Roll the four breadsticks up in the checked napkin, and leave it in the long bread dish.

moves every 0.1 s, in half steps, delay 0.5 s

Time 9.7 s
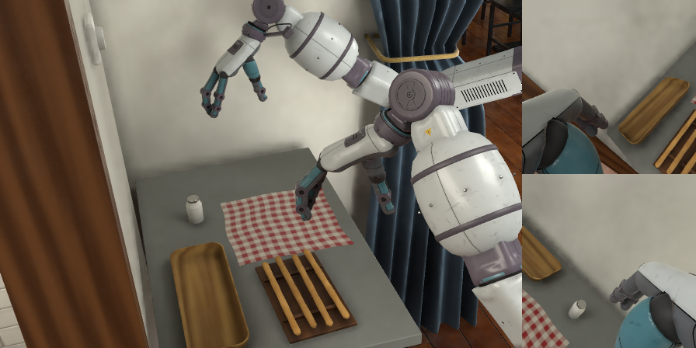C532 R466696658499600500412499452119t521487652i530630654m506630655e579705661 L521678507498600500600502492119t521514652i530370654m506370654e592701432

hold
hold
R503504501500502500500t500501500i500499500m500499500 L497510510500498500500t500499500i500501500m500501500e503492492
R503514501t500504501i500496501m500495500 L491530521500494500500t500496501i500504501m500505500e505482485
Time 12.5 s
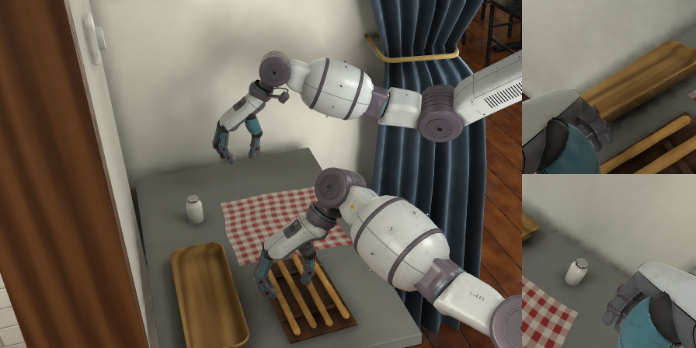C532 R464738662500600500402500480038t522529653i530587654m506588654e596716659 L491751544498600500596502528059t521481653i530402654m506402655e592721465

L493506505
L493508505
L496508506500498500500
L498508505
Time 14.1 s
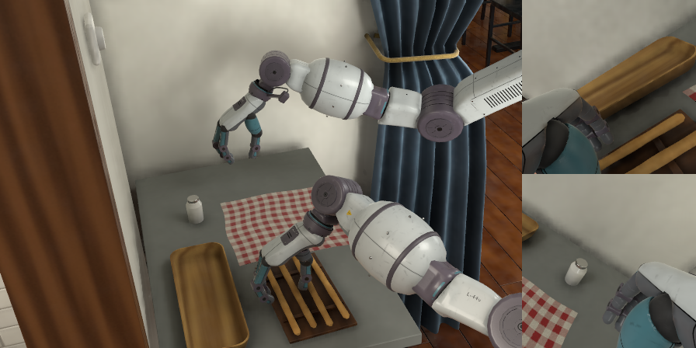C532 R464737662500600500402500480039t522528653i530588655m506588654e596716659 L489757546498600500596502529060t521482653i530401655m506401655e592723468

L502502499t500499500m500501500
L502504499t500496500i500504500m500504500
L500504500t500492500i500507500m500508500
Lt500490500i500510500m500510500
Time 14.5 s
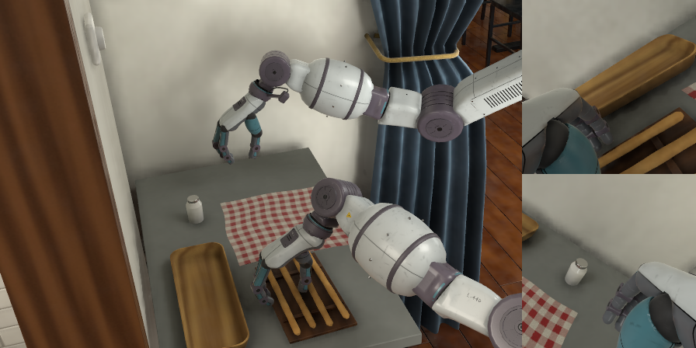C532 R464737662500600500402500480039t522528653i530588655m506588654e596716659 L489759546498600500596502529060t521482653i530401655m506401655e593723468

L500502500t500489500i500511500m500511500
Lt500490500i500511500m500511500
Lt500490500i500511500m500511500
Lt500489500i500511500m500511500
Lt500501500i500503500m500501500
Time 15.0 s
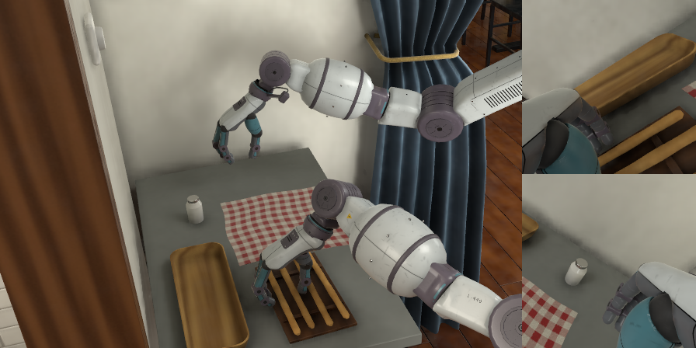C532 R464737662500600500402500480039t522528653i530588655m506588654e596716659 L489759546498600500596502529053t521479653i530405655m506405655e593723468

Lt500496498i500502499m500501498
Lt501492497i500503498m500502498
Lt501489497i500505498m500503498
Lm500504499
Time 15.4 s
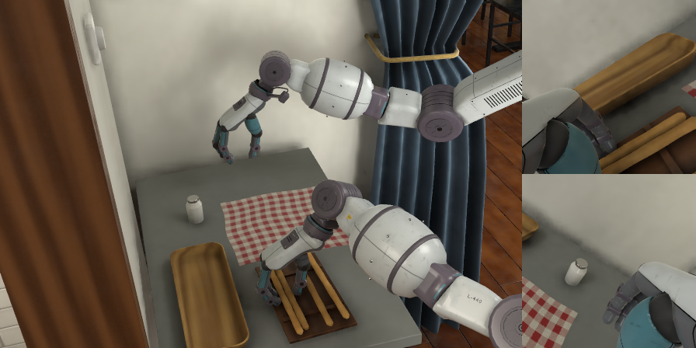C532 R464737662500600500402500480039t522528653i530588655m506588654e596716659 L489760546498600500596502529029t521467654i530418655m506418655e593724468

Lt500490498i500507499m500505499
hold
hold
Li500506498m500504498
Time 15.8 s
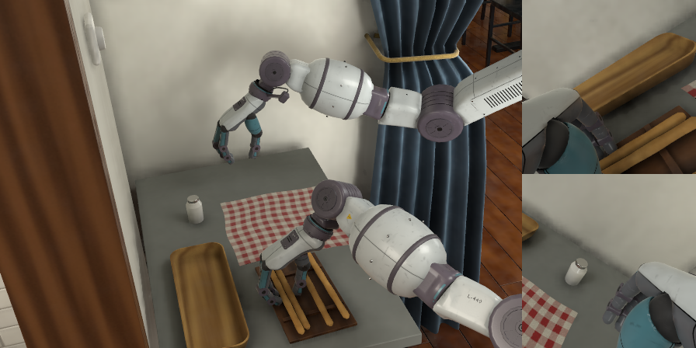C532 R464738662500600500402500480039t522528653i530588655m506588654e596716659 L489760546498600500596502529027t522468653i530420655m506419655e593724468

hold
hold
hold
hold
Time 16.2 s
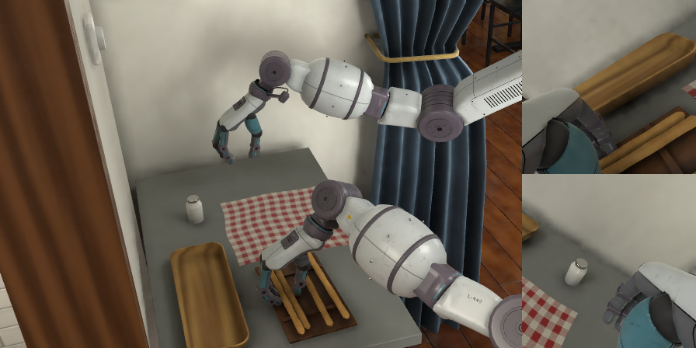C532 R464737662500600500402500480039t522528653i530588655m506588654e596716659 L489760546498600500596502529026t522467653i530420655m506420655e593724468

hold
L500482500
L501466502
L499458515e485484506
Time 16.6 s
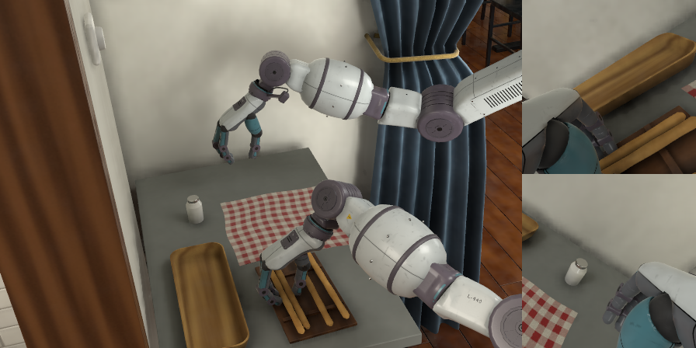C532 R464737662500600500402500480039t522528653i530588655m506588654e596716659 L489760546498600500596502529026t521467653i530420655m506420655e593724468

R500500500 L501462536500502500500e480486520
L501474564e474494544
L501494587500504500500e473502564
L500504603e473504576
L500502607500504500500e476500582
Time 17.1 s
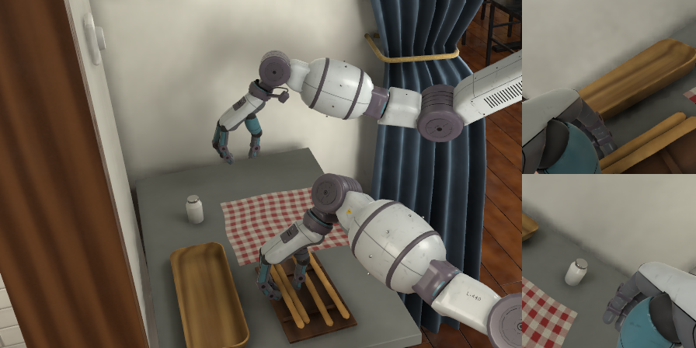C532 R464737662500600500402500480039t522528653i530588655m506588654e596716659 L489755546498600500596502529026t521467653i530420655m506420655e592723468

L504504606500504500500e479500581
L507504602500504500500e483498579
L507504602e486496580
L506502605501504502500e486492582
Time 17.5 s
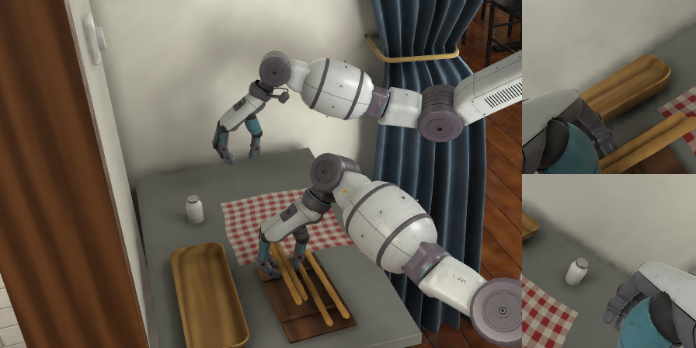C532 R464738662500600500402500480039t522528653i530588655m506588654e596716659 L490751561498600500596502527026t521467653i530420655m506420655e587721477

L506502607501504502500e489492583
L506500607501504502500e490488587
L504500601500504500500e493486584
L502500591500504500500e495484577
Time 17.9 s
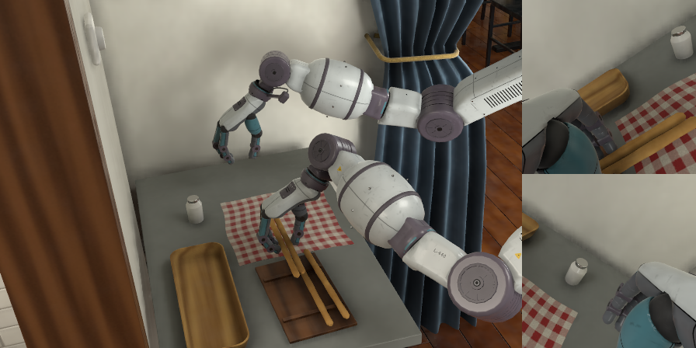C532 R464737662500600500402500480039t522528653i530588655m506588654e596716659 L490752584499600500597501525026t521467653i530420655m506420655e582721495

L503502570e499488558
L503502546501502502500e499492537
L502500523
hold
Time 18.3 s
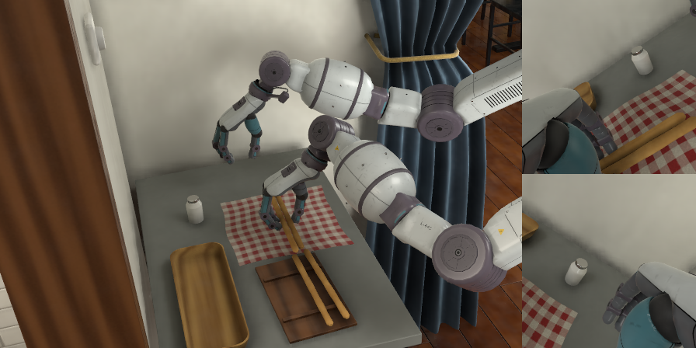C532 R464737662500600500402500480039t522528653i530588655m506588654e596716659 L491752607498600500598502522026t521467653i530420655m506420655e579719514

hold
hold
hold
hold
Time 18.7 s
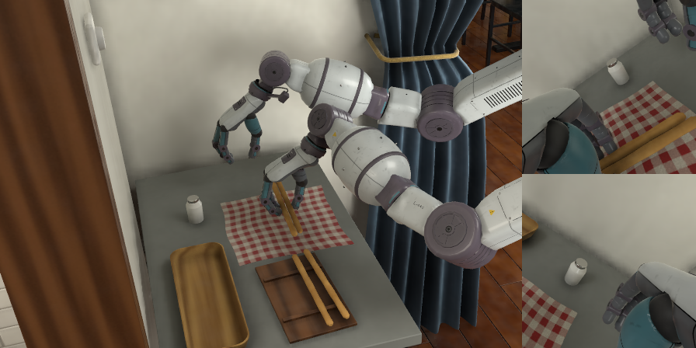C532 R464737662500600500402500480039t522528653i530588655m506588654e596716659 L492753621498600500598502520026t521467653i530420655m506420655e578716527

hold
hold
hold
hold
hold
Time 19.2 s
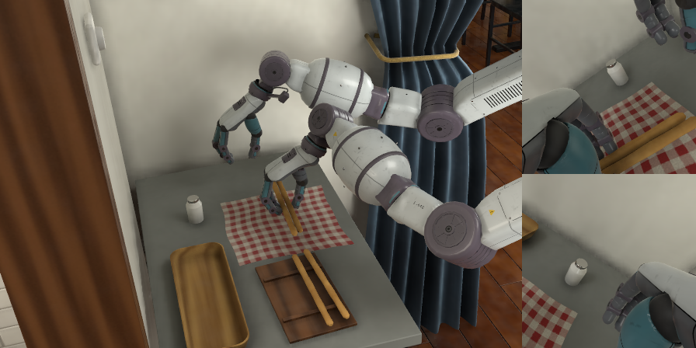C532 R464737662500600500402500480039t522528653i530588655m506588654e596716659 L492753621498600500598502520026t521467653i530420655m506420655e578716528

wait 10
Li499506498
hold
hold
hold
Lm501503499
hold
hold
hold
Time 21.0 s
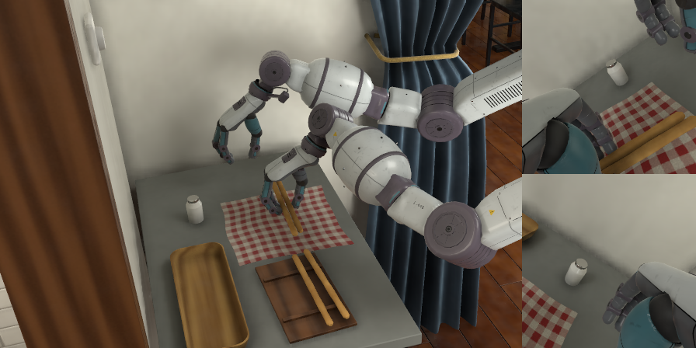C532 R464737662500600500402500480039t522528653i530588655m506588654e596716659 L492753621498600500598502520026t521467653i529420654m506420655e578716528

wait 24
Lm500503499
hold
hold
hold
hold
hold
hold
hold
hold
hold
hold
Li501506499
hold
Li500506499
hold
hold
Li500506498
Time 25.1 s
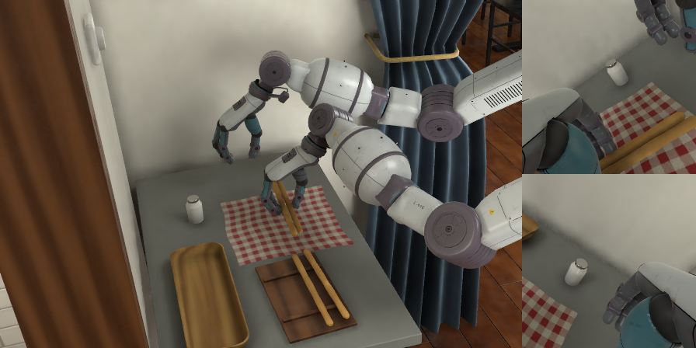C532 R464737662500600500402500480039t522528653i530588655m506588654e596716659 L492753621498600500598502520026t521467653i529420654m506420655e578716528

hold
hold
hold
hold
hold
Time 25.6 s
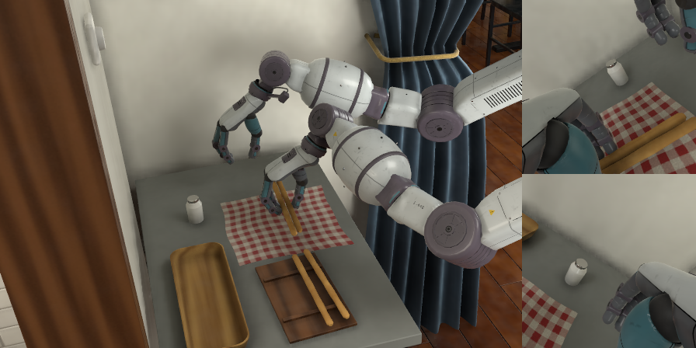C532 R464737662500600500402500480039t522528653i530588655m506588654e596716659 L492753621498600500598502520027t521467653i530420655m506419655e578716528

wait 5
Lt501490498
hold
hold
hold
hold
L499510498
L501522497
L501528497
L502526499
L502524499
L502520499
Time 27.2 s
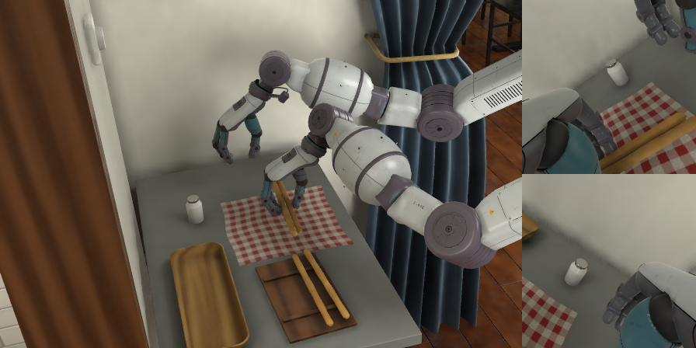C532 R464737662500600500402500480039t522528653i530588655m506588654e596716659 L492753621498600500598502520027t521467653i530420654m506419655e578716528

L500512500
hold
hold
hold
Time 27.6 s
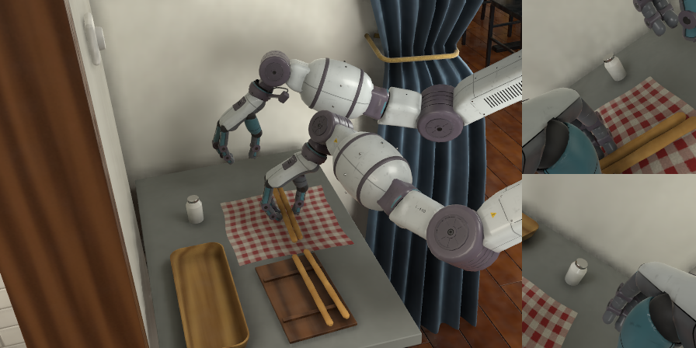C532 R464737662500600500402500480039t522528653i530588655m506588654e596716659 L492758621498600500598502520027t521467653i530420654m506419655e580718528

hold
hold
hold
L500502500t501493498i500504499m500502499
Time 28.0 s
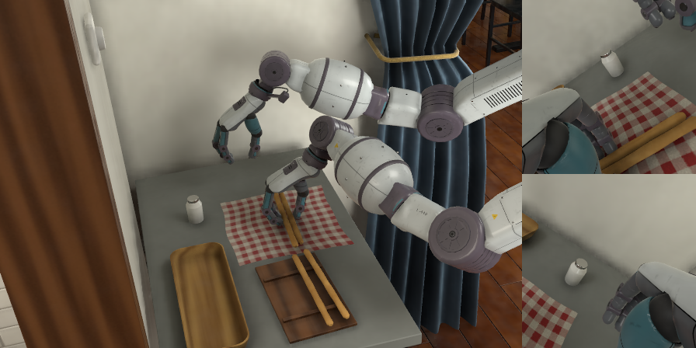C532 R464737662500600500402500480039t522528653i530588655m506588654e596716659 L492761621498600500598502520027t521467653i530420654m506419655e581719528

L502504499t500498500i500501500m500501500
Lt500501500i500499500m500499500
L500502500
Lt500501500i500499500m500499500
L500498500i500499500m500499500
L500484500t500502500i500497500m500497500
L499468498t500502500i500498500
L500458496t500501500i500497500m500497500
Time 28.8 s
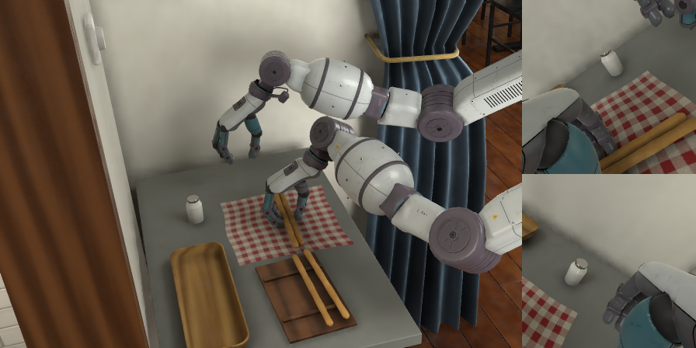C532 R464737662500600500402500480039t522528653i530588655m506588654e596716659 L492761620498600500598502520029t521469653i530419655m506419655e581719527

L503460486t500499500e487488483
L508476459e493498460
L512492431499498498500e504514437
L517502410499496498500e513524420
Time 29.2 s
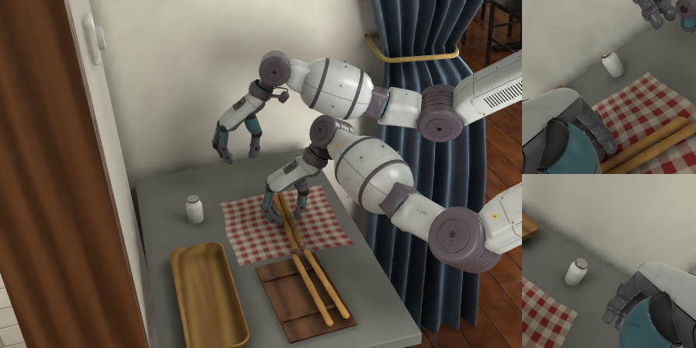C532 R464737662500600500402500480039t522528653i530588655m506588654e596716659 L492759620498600500598502520032t521470653i530417655m506416655e581719528

L520502400500496500500e515526411
L520500396500496500500e518522407
L523502397499496498500e523520408
L523504397499496498500e526516411
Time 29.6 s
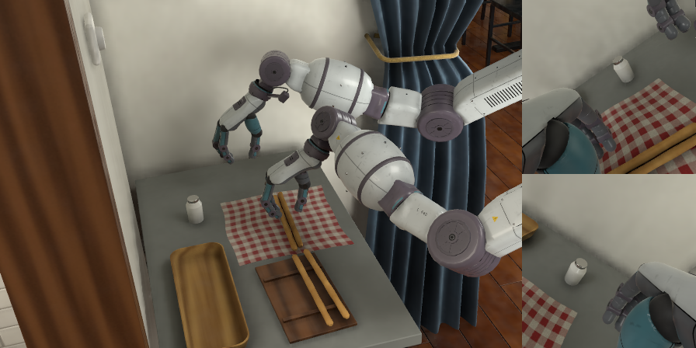C532 R464737662500600500402500480039t521528653i530588655m506588654e596716659 L493752614497600500598502520034t521470653i530415655m506414655e579717523

L523504397499496498500e529512412
L524502399499496498500e529508414
L524500401499496498500e530506416
L523502403499496498500e533504417
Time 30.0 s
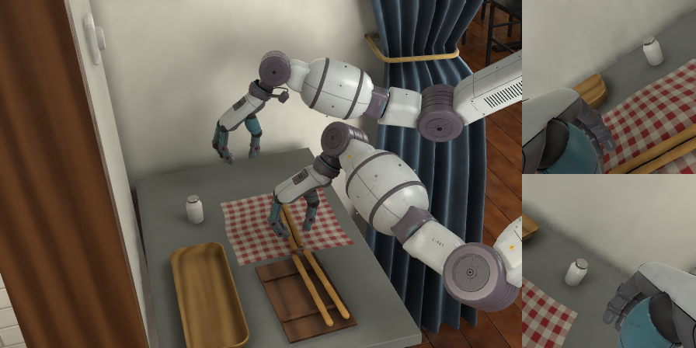C532 R464737662500600500402500480039t522528653i530588655m506588654e596716659 L498752593497600500597503523034t521469653i530415655m506414655e582723504

L520500407499496498500e531500424
L515500426499496498500e527496441
L509502452
L504502477
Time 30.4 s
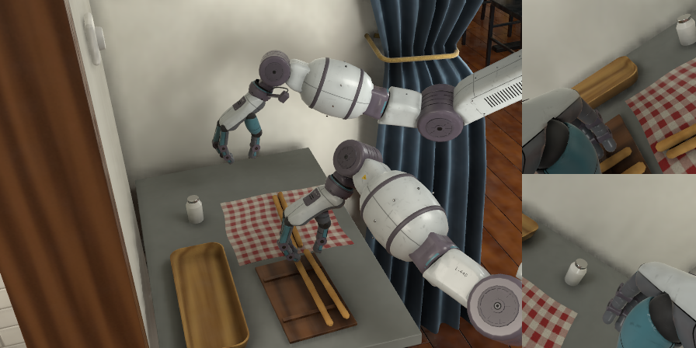C532 R464737662500600500402500480039t522528653i530588655m506588654e596716659 L503753571497600500597503526034t521469653i530415655m506414655e589726484

hold
hold
L498498501
hold
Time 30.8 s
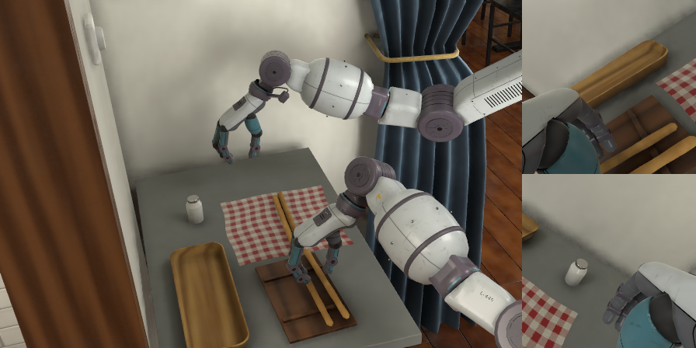C532 R464737661500600500402500480039t522528653i530588655m506588654e596716659 L507753553498600500596502528034t521469653i530415655m506414655e596726468

hold
L500502500t500503500i500497500m500498500
L499504498500498500500t500506500i500494500m500494500
L499506498t500509500i500491500m500491500
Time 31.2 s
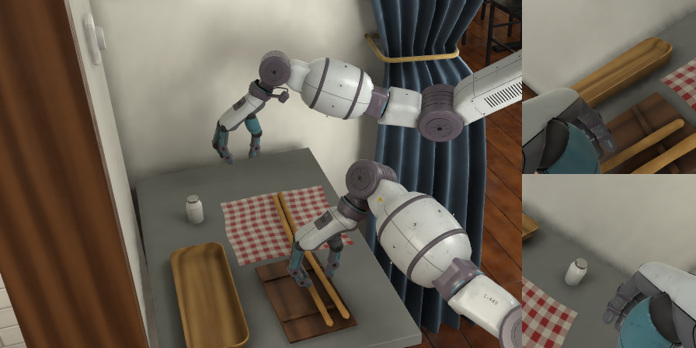C532 R464737662500600500402500480039t522528653i530588655m506588654e596716659 L507753552498600500596502529034t521469653i530415655m506414655e597726465

L499506498t500511500i500489500m500489500
L500508500t500509500
L500508500
L500508500
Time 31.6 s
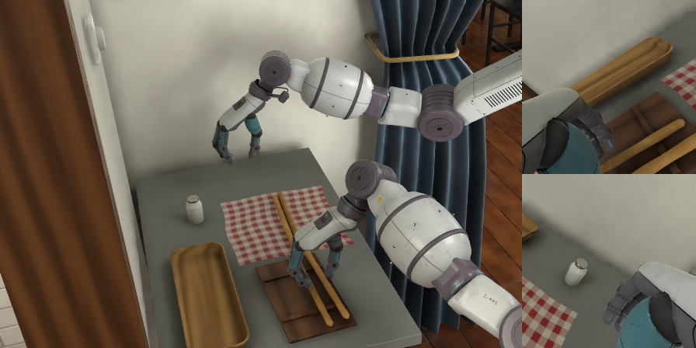C532 R464737662500600500402500480039t522528653i530588655m506588654e596716659 L507753551498600500596502529037t521471653i530413655m506413655e597726465

L500508500
L500510500
L500510500
L500510500
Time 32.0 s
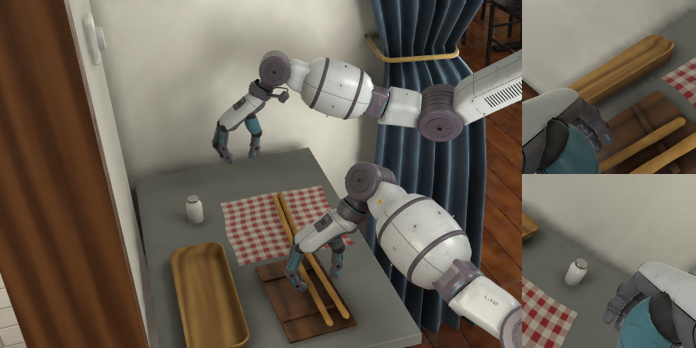C532 R464737662500600500402500480039t522528653i530588655m506588654e596716659 L507754551498600500596502529059t521482653i530402655m506402655e598726466

L502510499
L502510499
L502508499
L500506500
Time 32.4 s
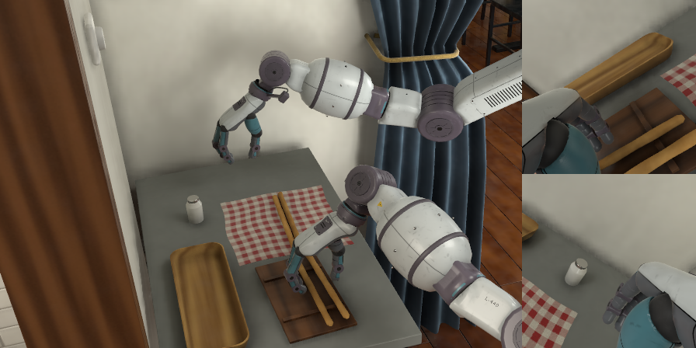C532 R464737662500600500402500480039t522528653i530588655m506588654e596716659 L507756551498600500596502529061t521483653i530401655m506401655e598727466

hold
hold
hold
L500502500t500495500i500504500m500504500
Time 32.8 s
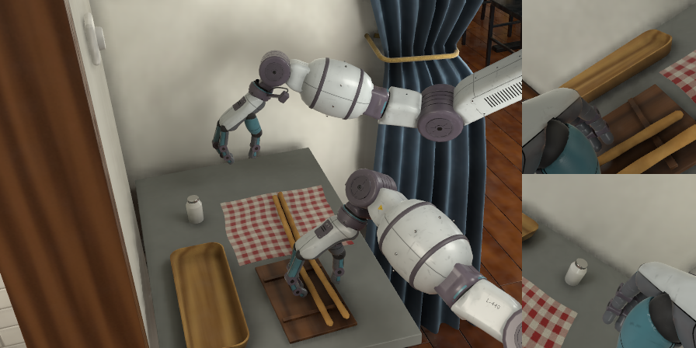C532 R464737662500600500402500480039t522528653i530588655m506588654e596716659 L508759551498600500596502529061t521483653i530401655m506401655e599728466

L500504500t500491500i500507500m500508500
L500504500t500488500i500510500m500511500
Lt500488500i500511500m500511500
Lt500489500i500511500m500511500
Lt500490500i500511500m500511500
Lt500489500i500511500m500511500
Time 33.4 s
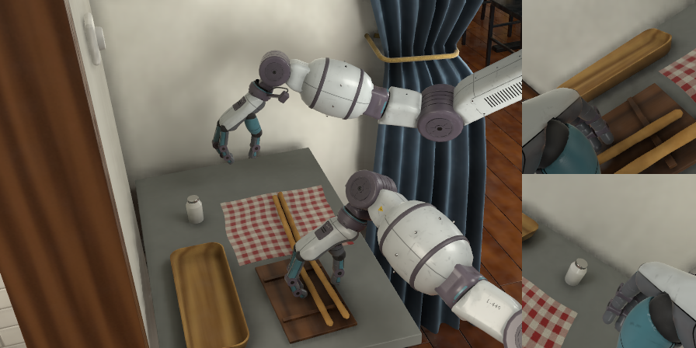C532 R464737662500600500402500480039t522528653i530588655m506588654e596716659 L507759551498600500596502529060t521483653i530402655m506402655e599728466

Lt500500499i500501500m500502499
Lt501496498i500501499m500501498
Lt501492497i500503498m500502498
Lt501489497i500505498m500503498
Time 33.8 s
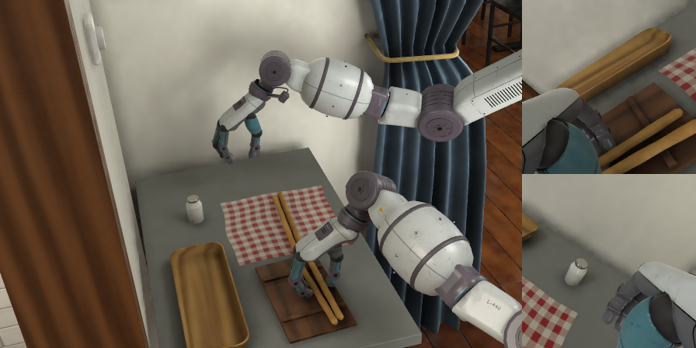C532 R464737662500600500402500480039t522528653i530588655m506588654e596716659 L508760551498600500596502529034t521469654i530415655m506415655e599728466

hold
Li499506499m500504499
hold
hold
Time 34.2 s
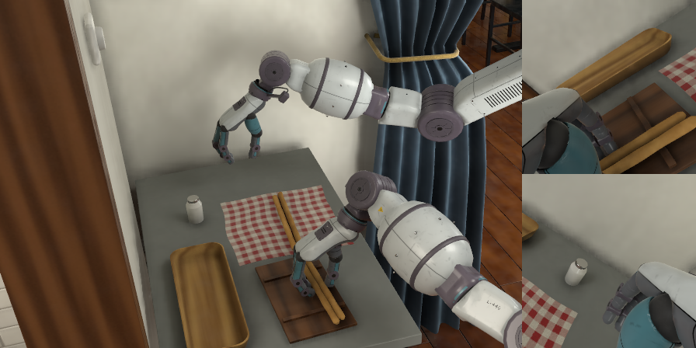C532 R464737662500600500402500480039t522528653i530588655m506588654e596716659 L507760551498600500596502529028t521468654i530419655m506419655e599728466

hold
Li500506498
hold
Lt500491498
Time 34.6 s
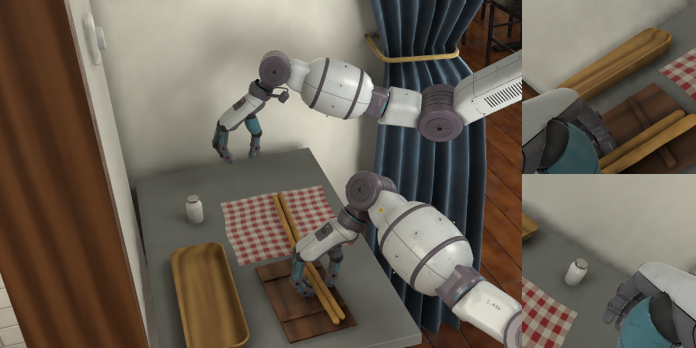C532 R464737662500600500402500480039t522528653i530588655m506588654e596716659 L508760551498600500596502529027t522466653i530419655m506419655e599728466

L500492500
L500476500
L497464508
L495460521e475486514
L491470544499502498500
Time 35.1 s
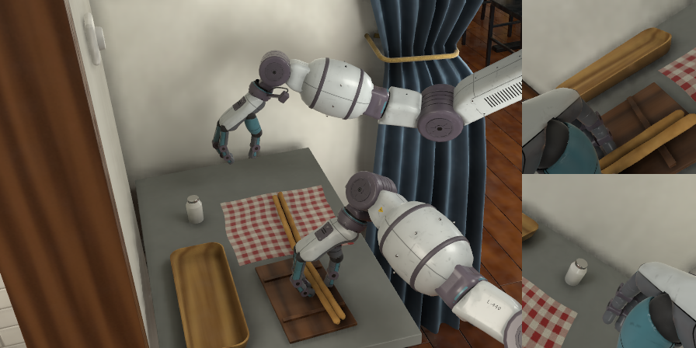C532 R464737662500600500402500480039t522528653i530588655m506588654e596716659 L507760551498600500596502529026t522467653i530419654m506419655e599728466

L482486571500504500500
L476498590500504500500
L475504597498504501500e465494582
L475504597498504501500e467490581
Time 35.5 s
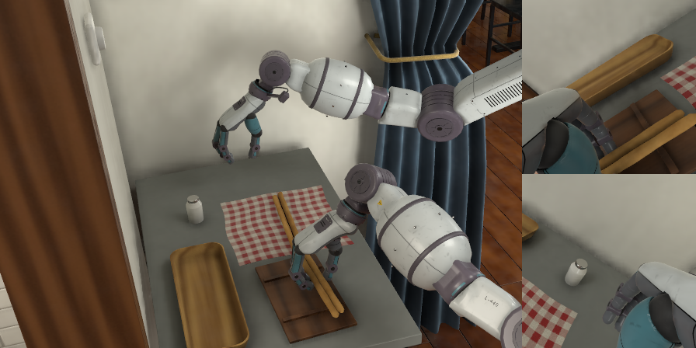C532 R464737662500600500402500480039t522528653i530588655m506588654e596716659 L507754552498600500596502530026t521467653i530419654m506419655e598727466

L476502595501504502500e471490582
L478504594501504502500e476490582
L478500594501504502500e477488581
L478500594500504500500m500504498e480484582
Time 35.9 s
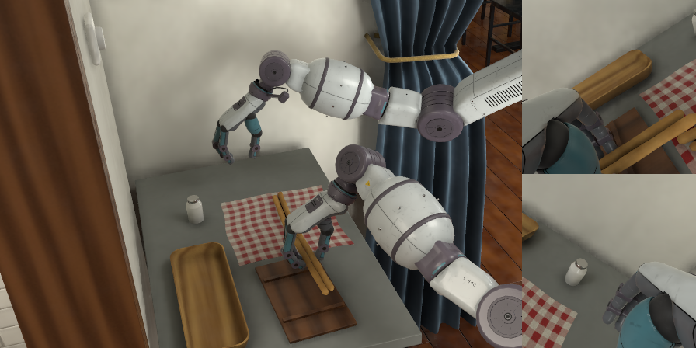C532 R464737662500600500402500480039t522528653i530588655m506588654e596716659 L503752568499600500596501527026t521467653i530419654m506419655e591726478

L476502595501504502500t500491498e481482584
L478504594501504502500e484480583
L480504589501504502500e487478580
L483500573501504502500
